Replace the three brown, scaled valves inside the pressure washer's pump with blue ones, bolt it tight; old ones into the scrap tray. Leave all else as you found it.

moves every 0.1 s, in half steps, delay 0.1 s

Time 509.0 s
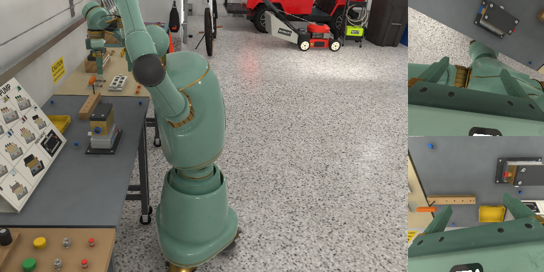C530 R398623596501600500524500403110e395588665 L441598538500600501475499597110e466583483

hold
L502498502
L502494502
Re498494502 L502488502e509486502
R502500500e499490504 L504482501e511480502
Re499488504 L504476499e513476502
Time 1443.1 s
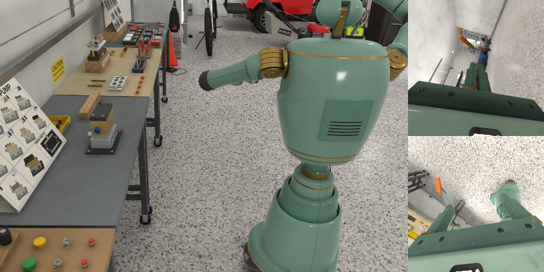C530 R680594696478597513581526448101e735569639 L595647704584492554507600504005e512638615

R494496489511470514500 L510464476502508498500
R494498489510470512500 L510466476502508498500
R492498489510472512500 L508464478502506498500
R492496487509472515500 L510464478502506498500
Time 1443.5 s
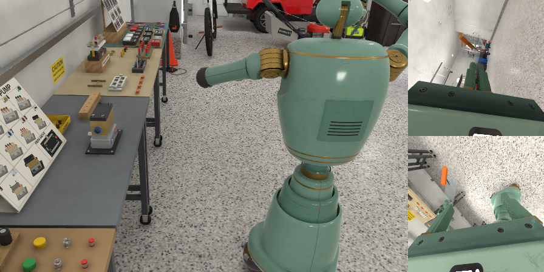C530 R678593694466593515588537469101e740573637 L597640699587491549508600504005e509633614

R493496487509472515500 L510466480502508498500
R493496487511472514500 L510468480502508498500
R492496487511472514500 L512468477500506498500
R492496487511472514500 L514470475500506498500
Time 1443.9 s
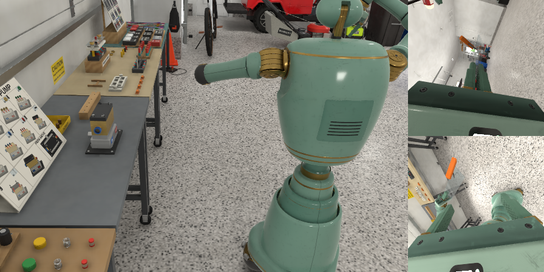C530 R676592691453587513587548492101e744577636 L599633695589491545509600504005e507630613

R493496487511472514500 L514472475502508498500
R493498487511472514500 L514474475502508498500
R492496487511472514500 L515474473502510498500
R492496487511472514500 L517474472502510498500
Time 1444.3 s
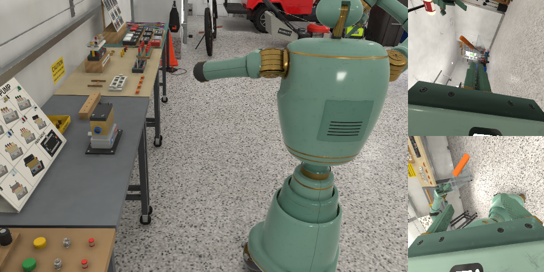C530 R675592689442581509581557515101e746582635 L602628689591490540509600503005e506626613

R493496487510472512500 L517474472500510498500
R493494485510470512500 L517474472500510500500
R493496485511470514500 L519476470502510498500
R493496485511472514500 L519478470502510498500
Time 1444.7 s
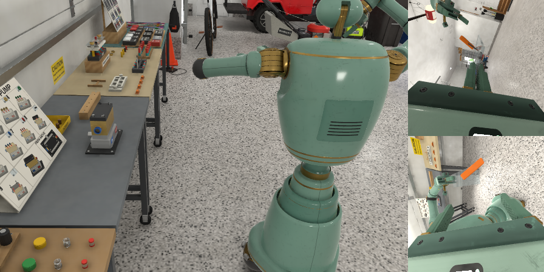C530 R673591686433574501569562537101e748585635 L606623683594490533509600503005e505623613

R493496485509472515500 L518478468502510498500
R495496487508474513500 L518476468502510498500
R495496487510476512500 L518478468500508498500
R496496489508480509500 L518478468500508498500
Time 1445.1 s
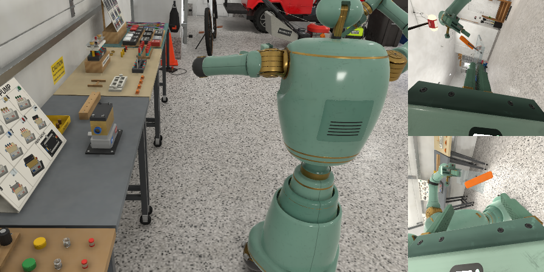C530 R672591683426567492553565554101e748588636 L610618677596489526511599502005e504621614

R499496492503488506500 L515480471502508498500
R499498496501494504500 L510486480502508498500
L508490486
hold
